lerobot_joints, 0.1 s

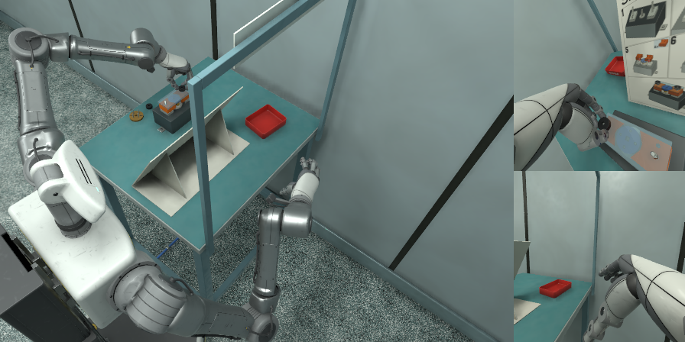R joints 27 24 -2 129 38 -74 41, 645 -167 164, 34 63 -70, 89 2 45, 104, tips 9 -10 133, 25 112 135, 7 113 135, -11 113 131. L joints 101 86 -108 103 103 -36 5, 672 421 132, 0 1 -100, -89 46 0, 14, tips 16 -35 133, 26 -70 136, 6 -60 133, -11 -45 62. Torso joints 639. Base. Camera -20 -591 1220, 45 39 -80, 70 -71 5
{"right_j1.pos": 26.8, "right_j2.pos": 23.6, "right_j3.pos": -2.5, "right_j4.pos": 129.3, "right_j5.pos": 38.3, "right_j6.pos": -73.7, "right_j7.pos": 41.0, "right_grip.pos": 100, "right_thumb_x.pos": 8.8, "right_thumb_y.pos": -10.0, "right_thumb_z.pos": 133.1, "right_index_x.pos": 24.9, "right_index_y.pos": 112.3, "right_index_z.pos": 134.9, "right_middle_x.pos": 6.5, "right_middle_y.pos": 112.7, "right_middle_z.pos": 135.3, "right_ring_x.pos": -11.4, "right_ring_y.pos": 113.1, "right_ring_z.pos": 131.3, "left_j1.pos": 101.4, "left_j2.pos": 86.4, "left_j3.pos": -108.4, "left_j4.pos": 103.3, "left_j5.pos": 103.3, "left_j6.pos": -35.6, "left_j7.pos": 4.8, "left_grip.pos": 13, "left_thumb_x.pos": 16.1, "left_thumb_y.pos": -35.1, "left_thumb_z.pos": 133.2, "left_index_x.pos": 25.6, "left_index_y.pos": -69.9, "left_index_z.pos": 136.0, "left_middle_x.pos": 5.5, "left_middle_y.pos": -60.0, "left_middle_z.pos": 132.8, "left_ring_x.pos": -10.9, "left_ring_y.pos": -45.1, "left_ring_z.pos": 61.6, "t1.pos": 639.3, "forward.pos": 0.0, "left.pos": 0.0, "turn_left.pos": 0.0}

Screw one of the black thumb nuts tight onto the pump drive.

{"right_j1.pos": 26.7, "right_j2.pos": 23.7, "right_j3.pos": -2.3, "right_j4.pos": 129.4, "right_j5.pos": 38.5, "right_j6.pos": -73.7, "right_j7.pos": 41.0, "right_grip.pos": 100, "right_thumb_x.pos": 8.8, "right_thumb_y.pos": -9.9, "right_thumb_z.pos": 133.1, "right_index_x.pos": 24.9, "right_index_y.pos": 112.2, "right_index_z.pos": 134.9, "right_middle_x.pos": 6.5, "right_middle_y.pos": 112.7, "right_middle_z.pos": 135.4, "right_ring_x.pos": -11.4, "right_ring_y.pos": 113.0, "right_ring_z.pos": 131.4, "left_j1.pos": 90.2, "left_j2.pos": 84.2, "left_j3.pos": -90.5, "left_j4.pos": 93.3, "left_j5.pos": 123.3, "left_j6.pos": -48.5, "left_j7.pos": -30.4, "left_grip.pos": 0, "left_thumb_x.pos": 16.1, "left_thumb_y.pos": -49.0, "left_thumb_z.pos": 129.2, "left_index_x.pos": 23.8, "left_index_y.pos": -53.9, "left_index_z.pos": 131.0, "left_middle_x.pos": 6.1, "left_middle_y.pos": -61.3, "left_middle_z.pos": 132.9, "left_ring_x.pos": -10.9, "left_ring_y.pos": -45.9, "left_ring_z.pos": 60.4, "t1.pos": 639.3, "forward.pos": -0.1, "left.pos": -0.2, "turn_left.pos": 0.0}
